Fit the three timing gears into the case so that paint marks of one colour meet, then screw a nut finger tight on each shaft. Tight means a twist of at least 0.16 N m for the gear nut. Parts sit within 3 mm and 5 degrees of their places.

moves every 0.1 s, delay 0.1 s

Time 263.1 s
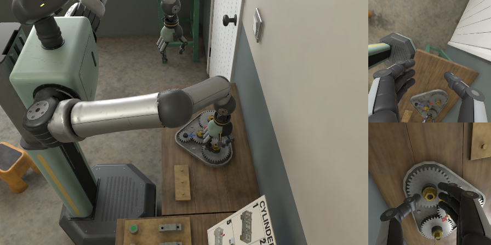C552 R531756424495600498401495485036t500472645i523526647m500526647r477525647e492646376 L486724526500600500594500534060t500540645i523462647m500462647r477462647e435640576

R498499499500448501500e500501505
R499498499500448501500
R499500498501449501500e500501502
R499499499501449500500e500502499
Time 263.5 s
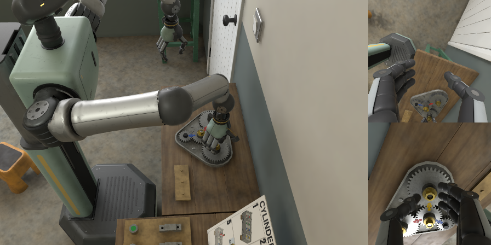C552 R531756425497600495441494419036t500472645i523526647m500526647r477525647e492645377 L486724526500600500594500534060t500540645i523462647m500462647r477462647e435641576

R498500499500449500500e500500500
R499499499500448500500e500500500
R499499499500448500500e500499500
R498500498500451500500e500501498
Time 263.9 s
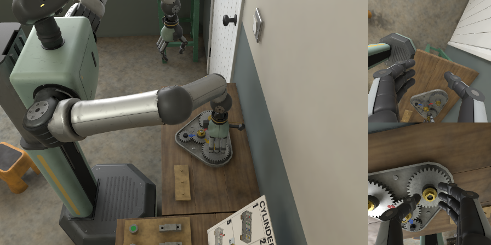C552 R531756425501600494514494401036t500472645i523526647m500526647r477525647e492645376 L486724526500600500594500534060t500540645i523462647m500462647r477462647e435641576

R499499498499455500500
R499500499500463500500
R499499500500469500500
R499499499500478500500
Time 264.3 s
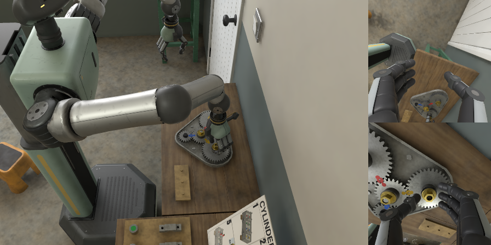C552 R531757424504600495570494429036t500472645i523526647m500526647r477525647e491642377 L486724526500600500594500534060t500540645i523462647m500462647r477462647e435641575

R499499499500485500500
R498500498500492500500
R499499499
hold
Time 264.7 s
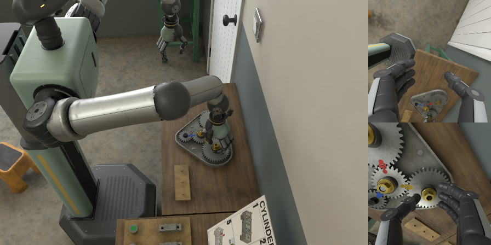C552 R530757424505600496583494444036t500472645i523526647m500526647r477525647e490641377 L486724526500600500594500534060t500540645i523462647m500462647r477462647e435641575

hold
R498499500500499500500t500501500i500498500m500498500r500498500
R498498500500498500500t500505500i500495500m500495500r500495500
Rt500508500i500492500m500492500r500491500
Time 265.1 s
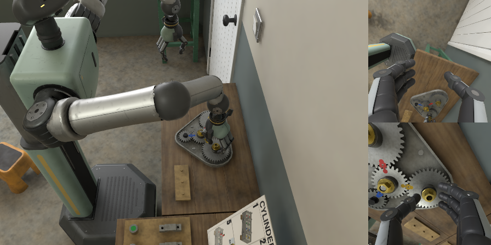C552 R530756424505600496583494445035t500472645i523525647m500525647r477525647e490640377 L486724526500600500594500534060t500540645i523462647m500462647r477462647e435641575

Rt500511500i500490500m500489500r500489500
Rt500507500i500495500m500495500r500495500
Rt500505500i500495500m500495500r500495500
Rt500501500i500499500m500499500r500499500
